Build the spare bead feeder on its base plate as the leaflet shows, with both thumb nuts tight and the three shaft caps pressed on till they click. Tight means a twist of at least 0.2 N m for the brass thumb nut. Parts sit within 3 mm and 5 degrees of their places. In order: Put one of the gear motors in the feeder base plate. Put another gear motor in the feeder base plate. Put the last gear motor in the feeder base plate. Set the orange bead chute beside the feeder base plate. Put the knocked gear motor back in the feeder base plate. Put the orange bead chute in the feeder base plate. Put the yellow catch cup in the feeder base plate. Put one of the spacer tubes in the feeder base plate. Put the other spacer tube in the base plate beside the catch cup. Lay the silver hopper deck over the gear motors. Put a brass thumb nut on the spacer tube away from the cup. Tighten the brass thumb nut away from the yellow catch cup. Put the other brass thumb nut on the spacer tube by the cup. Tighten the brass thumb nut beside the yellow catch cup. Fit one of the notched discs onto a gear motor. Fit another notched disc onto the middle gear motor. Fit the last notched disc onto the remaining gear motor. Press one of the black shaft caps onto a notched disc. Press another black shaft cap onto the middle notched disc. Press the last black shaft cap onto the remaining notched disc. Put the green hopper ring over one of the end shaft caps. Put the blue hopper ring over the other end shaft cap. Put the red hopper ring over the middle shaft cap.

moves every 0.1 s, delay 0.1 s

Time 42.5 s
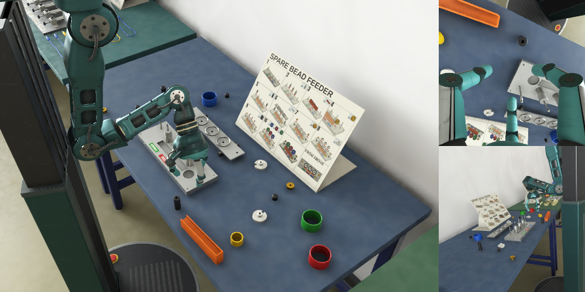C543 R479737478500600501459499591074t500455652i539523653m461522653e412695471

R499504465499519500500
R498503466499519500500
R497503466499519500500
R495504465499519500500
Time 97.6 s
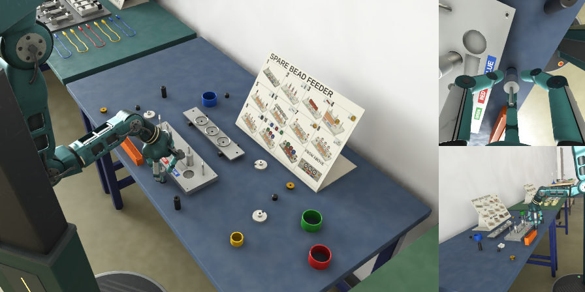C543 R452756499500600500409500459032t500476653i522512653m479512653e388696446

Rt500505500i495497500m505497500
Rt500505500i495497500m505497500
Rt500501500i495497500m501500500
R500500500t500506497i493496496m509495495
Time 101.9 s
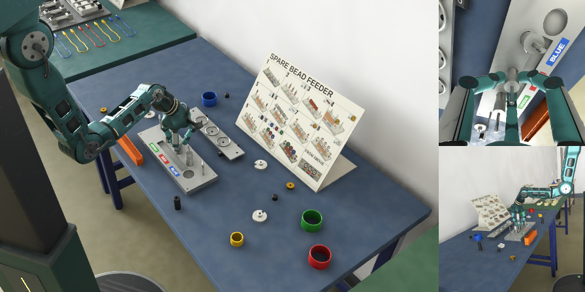C543 R464752529500600500411500455025t500479652i518510652m482511653e408696468

R488465503500499500500t500483500i515508500m486508500
R476462507499497500500t500483500i516509500m485509500
R463474510499496501500t500488500
R452489513500496501500
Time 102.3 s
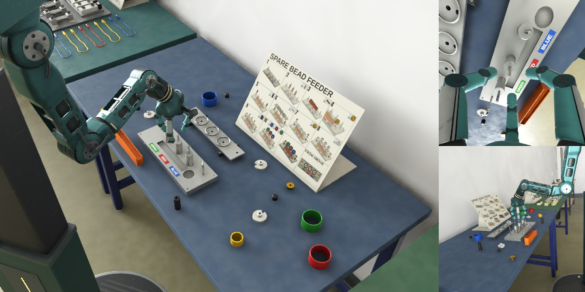C543 R459738530501600500411501453060t500461653i533519652m467519653e407696468

R446500514500496500500
R446504515500497500500
R447507514500497501500
R449509514500496501500
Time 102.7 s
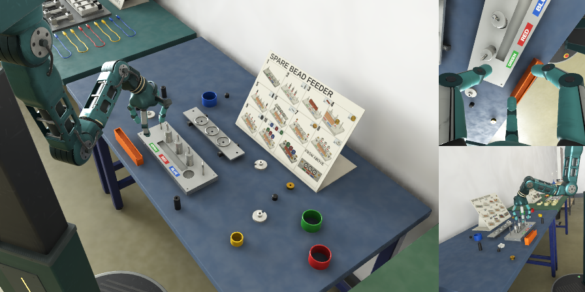C543 R437736536501600500414501449073t500455653i539522652m461522653e402696466

R454513513499496501500
R461516511500497501500
R474518508500498501500
R486518504
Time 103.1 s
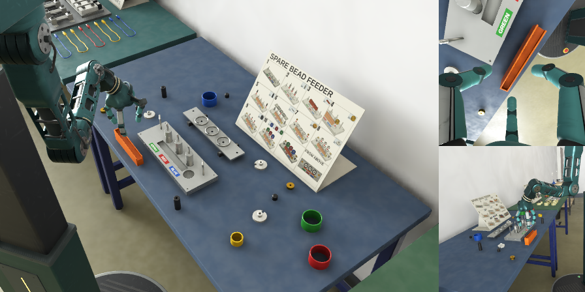C543 R417742541501600500417500444073t500455653i539522652m461522653e399696467

R495511501500499501500
R499504500
hold
hold
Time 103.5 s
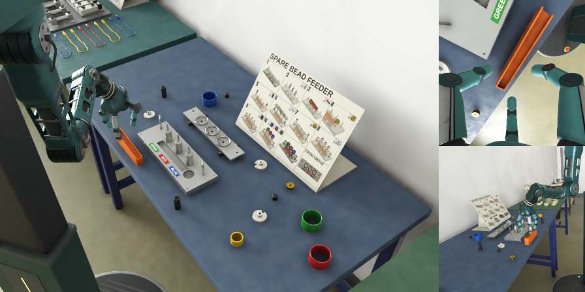C543 R414747542500600499418500443073t500455653i539522652m461522653e399696467

R501508500
R501517500
R501524500
R501526501
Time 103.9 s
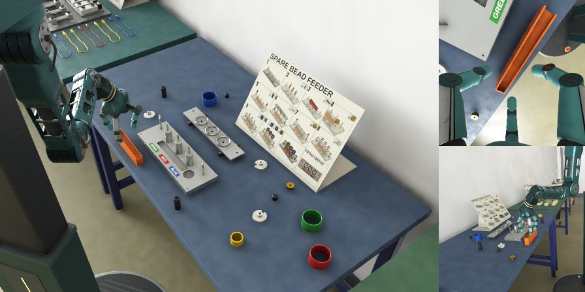C543 R414750542500600499418499443073t500455653i539522652m461522653e399696467

R500522501
R500515500
R500508500501499500500
hold
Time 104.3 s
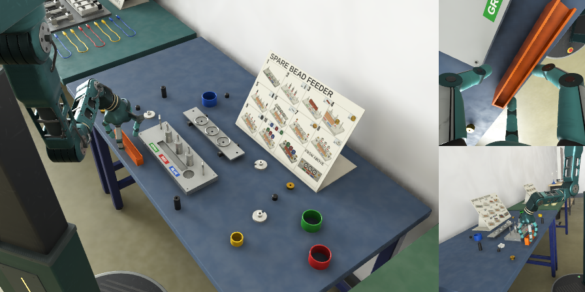C543 R414760543500600499418499443073t500455653i539522652m461522653e399696467

hold
hold
Rt500518500i490494500m510494499
Rt500509505m510494500
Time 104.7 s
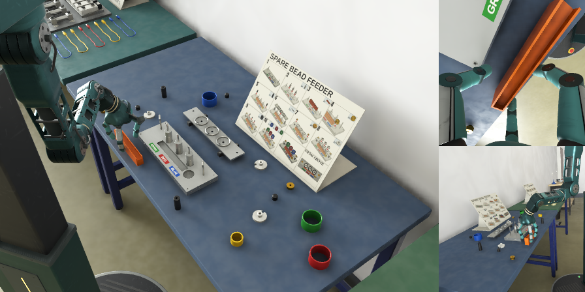C543 R414760543500600500418500442072t500455653i539522652m462522653e399696467

Rt500510504
Rt500514501
Rt500519498
Rt500520496
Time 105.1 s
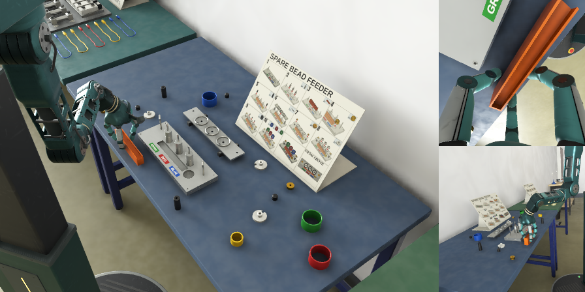C543 R414760543500600500418500442045t500475656i529517652m471517653e399696467

Rt500518495
Rt500521493i498499500m501499499
Rt500523491i497498500
Rt500526488i495497499m503498498
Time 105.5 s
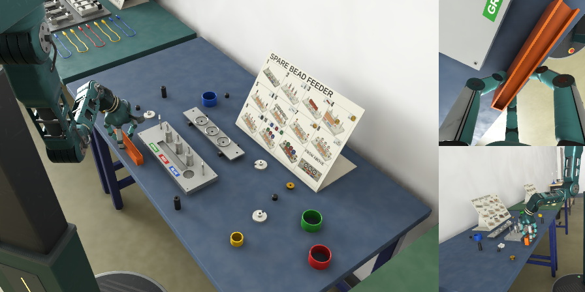C543 R414760543500600500418500442042t500482656i530517653m470517653e399696467

Rt500529484i494496499m505497498
Rt500530482i492496498m506496497
R501500498t500531482i491495498m508495498
R506496491
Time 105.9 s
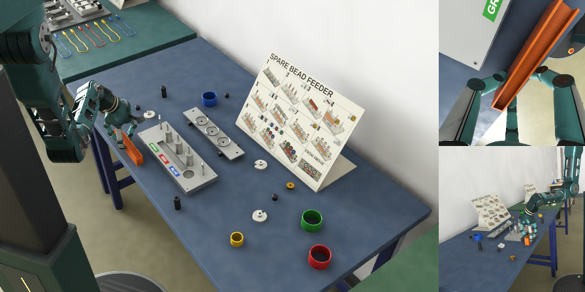C543 R414760543500600500418500442041t500483656i530517653m470517652e399696467

R512492482
R520487474
R527483470500501500500
R534481472
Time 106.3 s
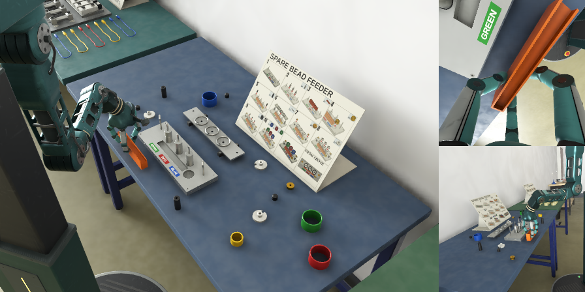C543 R420756534500600500418500442041t500483656i530517653m470517652e399697460

R538481480
R541482491
R543484500
R541490507
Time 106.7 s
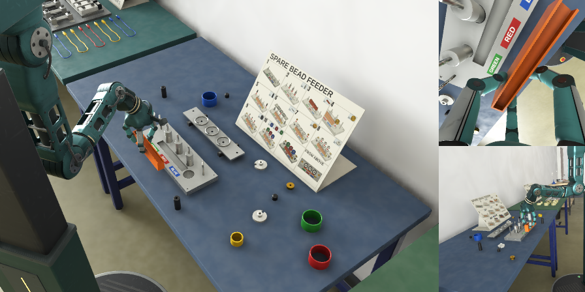C543 R437748527499600500418500443041t500483656i530517653m470517652e398697455

R536497510
R525504508
R514509505
R506507502
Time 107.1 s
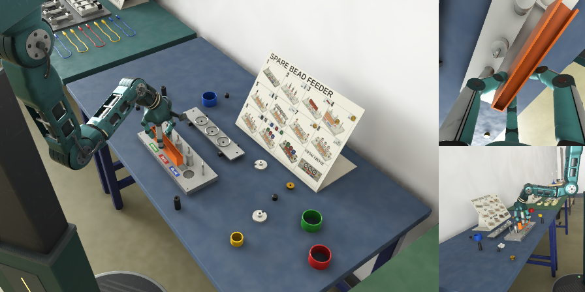C543 R451748530499600500418499443041t500483656i530517653m470517652e403697463

hold
R500500500
hold
R500501500
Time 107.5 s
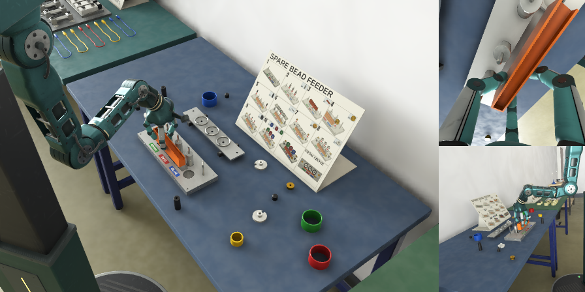C543 R452749531500600500418500443041t500483656i530517653m470517652e404697464

R503503502499500499500
R505506503
R504507503499501499500
R502507501
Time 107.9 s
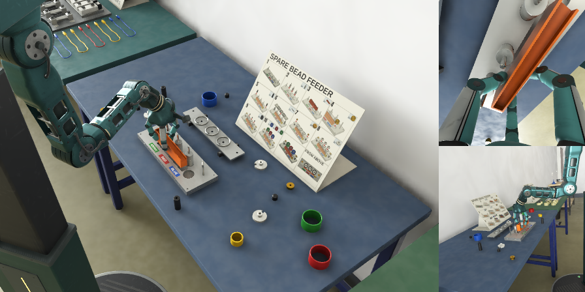C543 R453751531501600499418500443041t500483656i530517653m470517652e404696465

hold
hold
hold
R499500499501499496500
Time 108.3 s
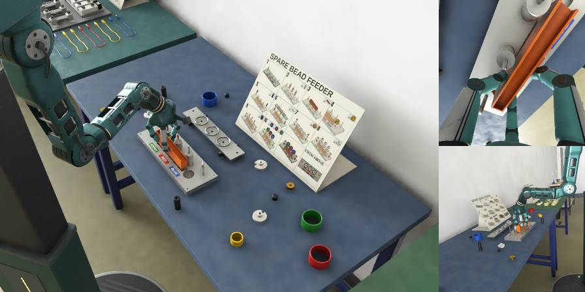C543 R453753532501600498417500444041t500483656i530517653m470517652e404696466

R499501498502499492500
R498503498503500491500
R498504498503500491500
R498505499502500494500
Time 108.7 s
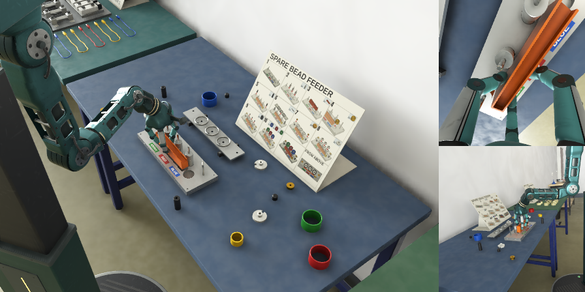C543 R453754531512599502418510443041t500483656i530517653m470517652e402697462

R498506500
R496504502
R495501502499500500500
R496501502497500503500
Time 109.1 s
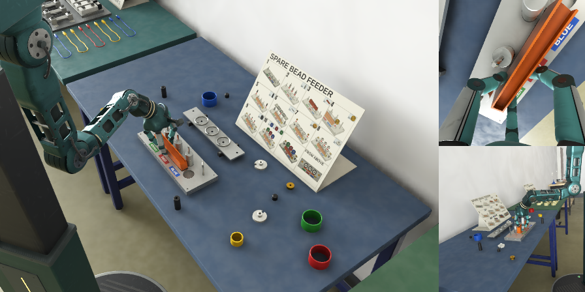C543 R452755531515599503419514443041t500483656i530517653m470517652e401697460

R499502502495500506500
R501502503495500508500
R501503503496500509500
R501503502498500507500
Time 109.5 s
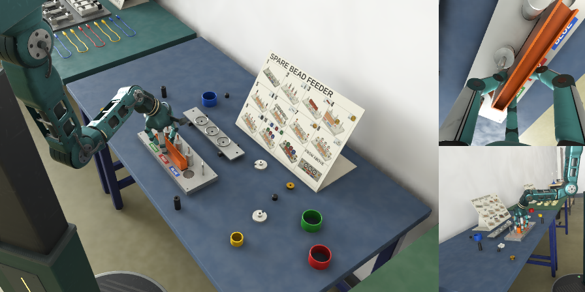C543 R452756532507600496418504443041t500483656i530518653m470517652e403697464

R500504501501500504500
R500505500503500502500
R500504500
R500503500501500501500
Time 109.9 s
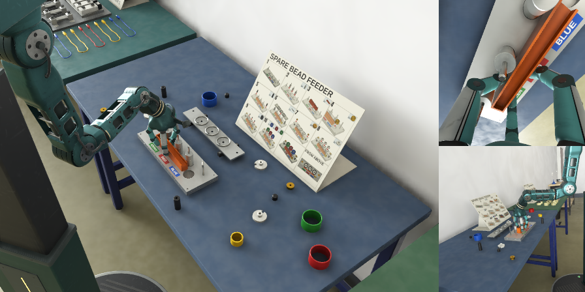C543 R453757532502600498418500443041t500483656i530518653m470517652e404696466

hold
hold
Rt500507497i498499499m501499500
R500502500t500502499i499500500
R500501501t500500499i501500500m499500500
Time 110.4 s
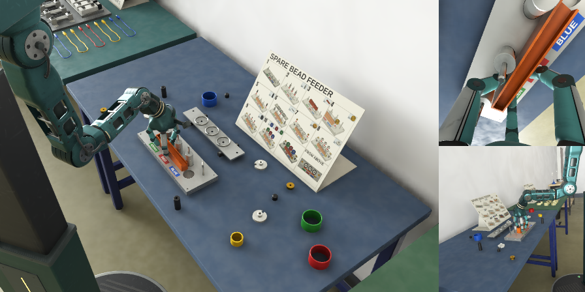C543 R453757532502600499418501443041t500483656i530518653m470517652e404696466

R501501501t500500499i501501500m499501500
R501500501t500500499i502501500m498501500
Rt500499500i503502500m497502500
R500498500t500496499i505503500m494503500
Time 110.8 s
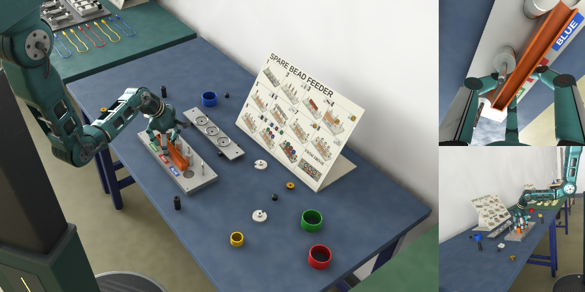C543 R453757532501600498418500443045t500480656i531518653m469518652e404696466

R500495500t500486497i510506499m489507500
R500486500t500479497i513507499m485508500
R500474500t500482498
R500461499500502500500t500491499i504502500m495503500
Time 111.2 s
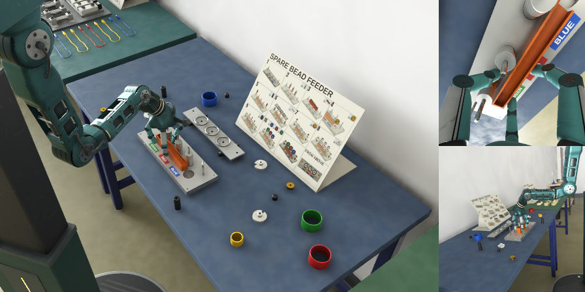C543 R453754532501600498418500443069t500466653i541524653m459524653e404696466

R502453496500505500500i499500500m501500500
R506459482500510500500i497498500m503498500
R511471467500515501500i496498500m504498500
R515486456500518501500i496498500m504498500
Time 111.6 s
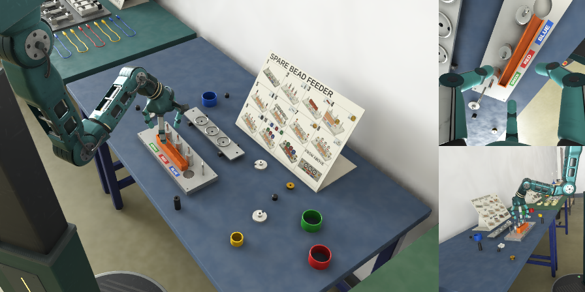C543 R454737529502600499414501449081t500457652i544525652m455526653e405696466

R517497451500519500500i496498500m504498500
R518505448499519500500i496498500m504498500
R518507450499518500500i496498500m504497500
R517508450499518500500m504497500
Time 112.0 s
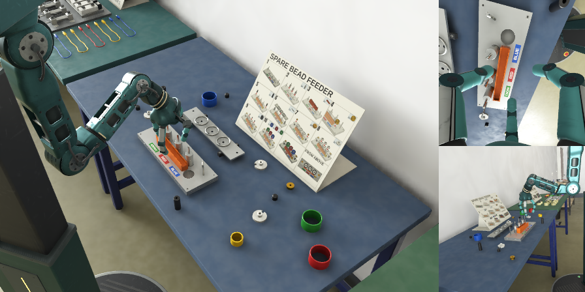C543 R461734508501600500403500475074t500458652i539523652m459524653e401697458

R517508450499518499500
R517508450500519499500
R518508450500519499500
R518508450499518500500
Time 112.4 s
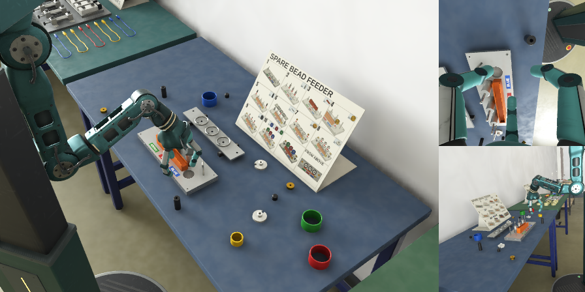C543 R468737487500600500400500502069t500458652i537521652m463521653e396697454

R518508450499518500500
R518508450499518499500
R518508450499518499500
R517508450499518500500
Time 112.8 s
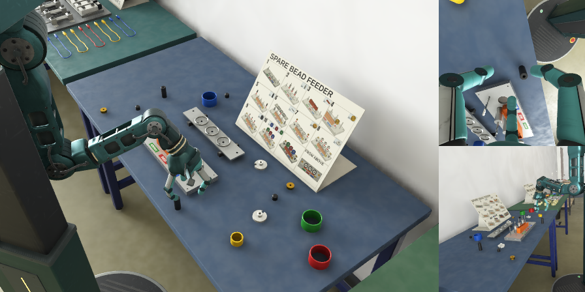C543 R476741465500600500404500529069t500458652i537521652m463521653e396697456

R518508449499518500500
R518508450499518499500
R518508450499519499500
R518508450499519500500
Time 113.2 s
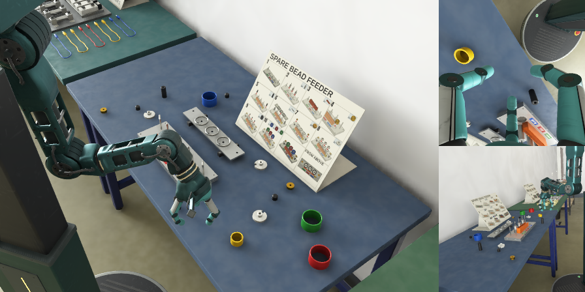C543 R483744443500600500416500554069t500458652i537521652m463521653e403697456

R518507449499518500500
R519507449499518500500
R518507450499518500500
R517507454499517500500
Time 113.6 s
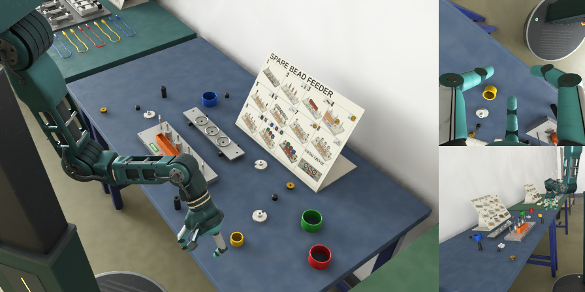C543 R491747422500600500434500575069t500458652i537521652m463521653e416695452

R515506459499515499500
R511505469499511499500
R508503478500508500500
R504501489500504500500
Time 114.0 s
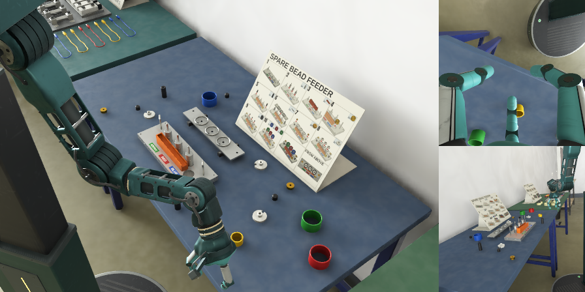C543 R497750404500600500452500588069t500458652i537521652m463521653e427691445

hold
hold
hold
B504500499
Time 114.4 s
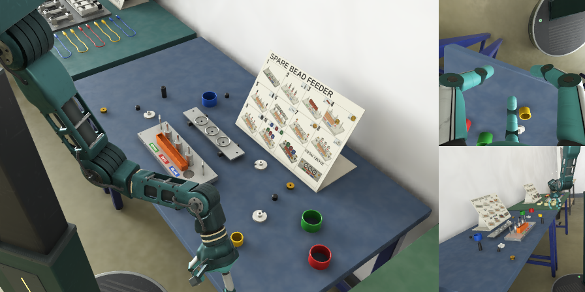C543 R498750401500600501455500589069t500458652i537521652m463521653e429690443

B515500499
B530500503
B543501510
B552502513
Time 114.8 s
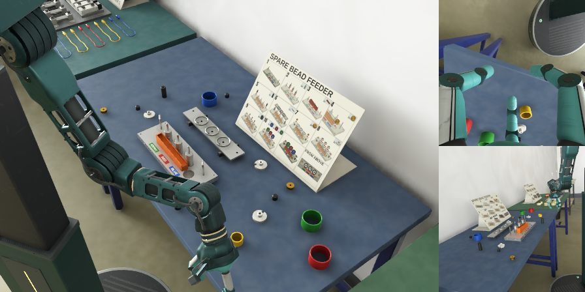C543 R499750403500600501457499590069t500458652i537521652m463521653e432690448

B556502511
B554502509
B547502507
B535502506
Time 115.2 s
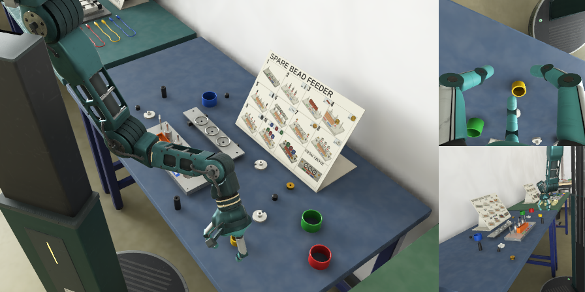C543 R508750428500600500456500590069t500458652i537521652m463521653e439690470

B519502504
hold
hold
hold
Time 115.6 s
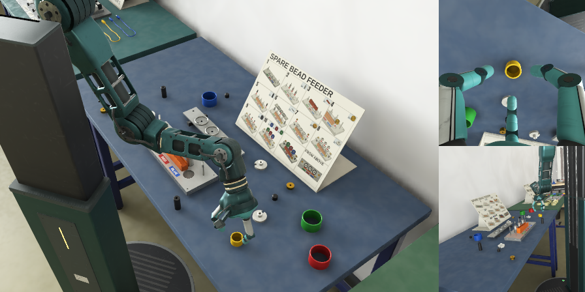C543 R511750439500600500454500589069t500458652i537521652m463521653e442690480

hold
hold
hold
hold
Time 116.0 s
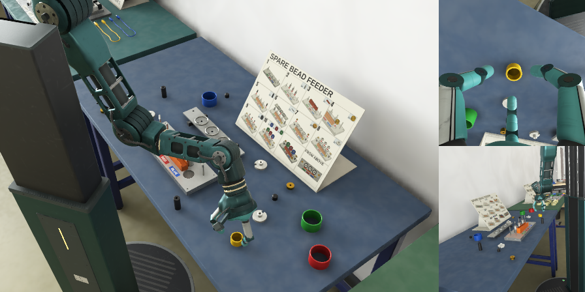C543 R511750438500600501455500589069t500458652i537521652m463521653e442690480

hold
hold
hold
R499509503t500505500i496498500m504497500 B500500500
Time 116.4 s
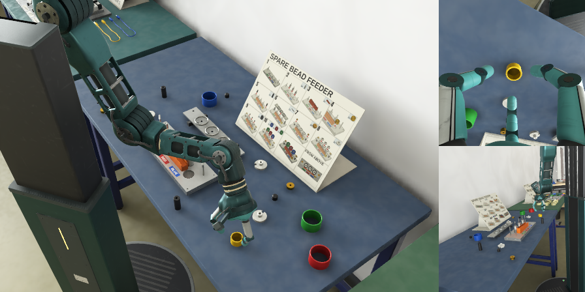C543 R511750438500600500455500589069t500458652i537521652m463521653e442690480

R499518506
R499523505t500505500i496498500m505497500
R499522502t500505500i496498500m505497500
R500516500t500505500i496498500m505497500
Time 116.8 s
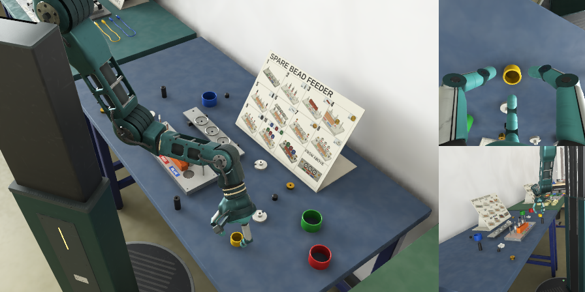C543 R511757439500600501455500589060t500462652i534519652m467519653e442690480

R500509500t500505500i496498500m505497500
Rt500504500i496498500m505497500
Rt500504500i496498500m505497500
R500500500t500504500i496498500m505497500
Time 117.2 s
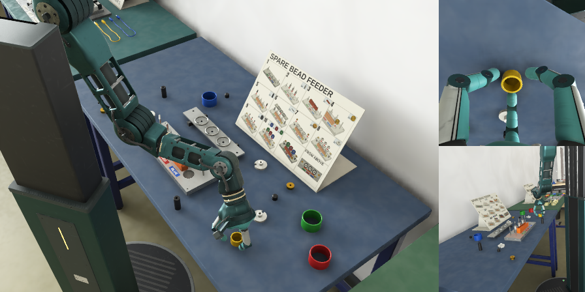C543 R510762439500600501455500589048t500469652i529517652m473516653e443690480

Rt500504500i496498500m505497500
Rt500504500i496498500m505497500
Rt500504500i496498500m505497500
Rt500504500i496498500m505497500
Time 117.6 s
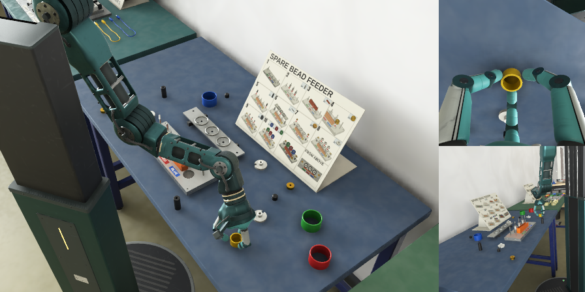C543 R510762439500600500455500589036t500474652i525514652m479512653e443690480

Rt500499500i499499500m501500500
Rt500504498i494496497m507496496
Rt500510496i488493494m513493493
R500498500t500514495i484490492m517490491
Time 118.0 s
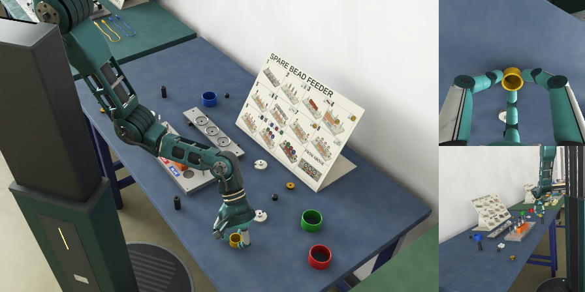C543 R510762439500600500455500589032t500475652i522513652m481511652e443690480

R499496501t500513495m516491492
R495490508
R490483517m515491492
R482480530
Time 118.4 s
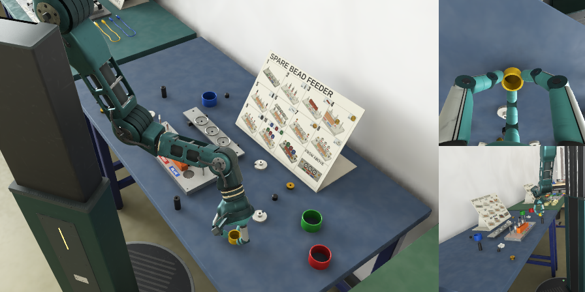C543 R509758441500600500455500589030t500476652i522513652m482510652e441691481

R475480540
R471482545
R471483546
R472484546
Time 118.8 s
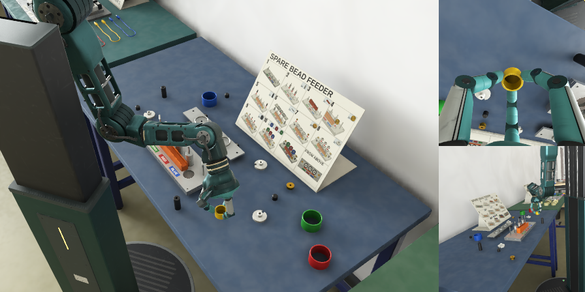C543 R499750459501600500455501589030t500476652i522513652m482510652e428695489

R472485546
R472485546
R472484546
R472485546
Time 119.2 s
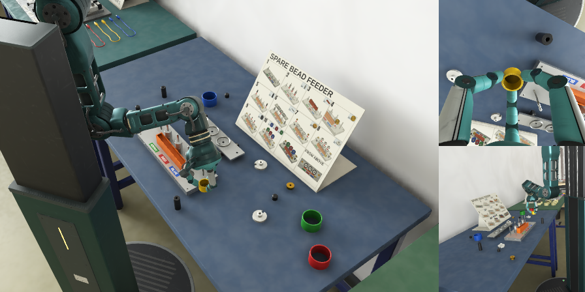C543 R486743478501600500455501589030t500476652i522513652m482510652e414697493

R472489546
R474499542
R479509535
R486516523
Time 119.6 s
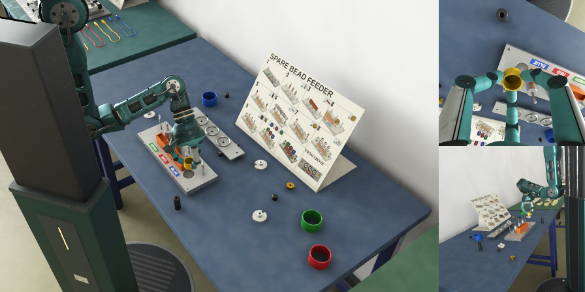C543 R475740497501600500455501589030t500476652i522513652m482510652e407697491

R494519512
R498513504
Ri485490493
Ri485490493
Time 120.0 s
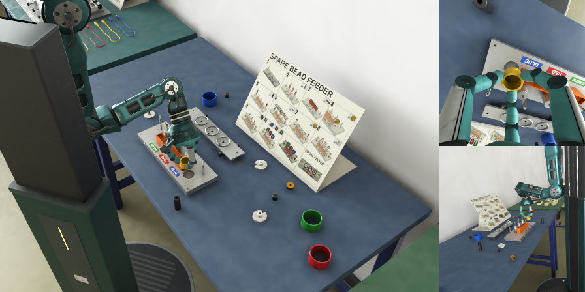C543 R472746502500600500455500589030t500476652i522513652m482510652e405697490

Ri485490493m514491492
Ri486490493m514491492
R503501502i486490493m514491492
R505502504i486490493m514491493
R504503503i486490493m514491493
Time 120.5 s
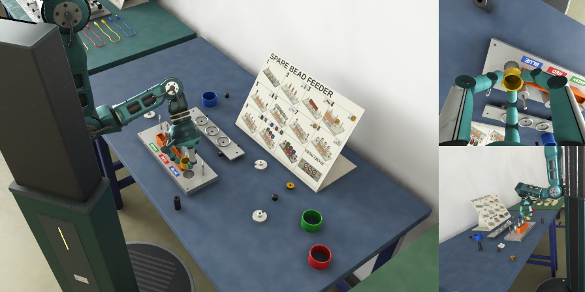C543 R473746502500600500455500589030t500476652i522513652m482510652e405697490

R502503501i486490493m514491493
Ri486490493m514491492
Ri486490493m514491492
Ri486490493m514491492
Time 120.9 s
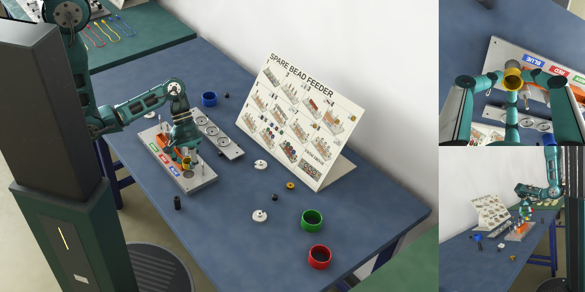C543 R474747503500600500455500589030t500476652i522513652m482510652e406697490

Ri486489493m514491493
R500500500t500513494i486489493m514491493
R499502500i486489493m514491493
R499504500i486489493m514491493
R500505500i486489493m514490493
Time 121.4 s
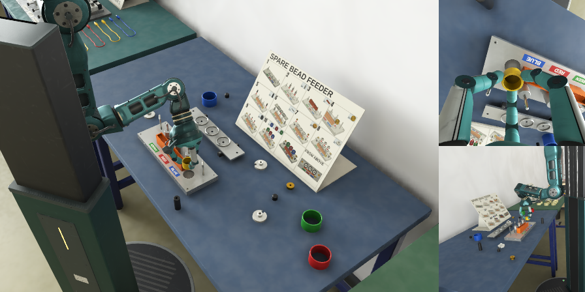C543 R474747503500600500455500589030t500476652i522513652m482510652e406697490

R500505500i486489493m514490493
R500506500i486489493m514490493
R500506500t500510496i488491495m512492494
R500505500t500508497i491492496m509493496
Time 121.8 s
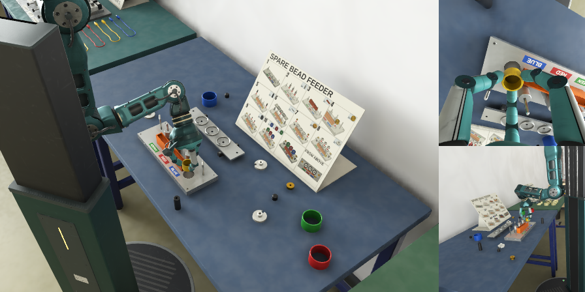C543 R474750503500600500455500589030t500476652i522513652m482510652e406697490

R500505500i491492496m509493496
R499506500i491492495m509493495
R500506500i491492496m510493495
R500505500i491492496m510493495
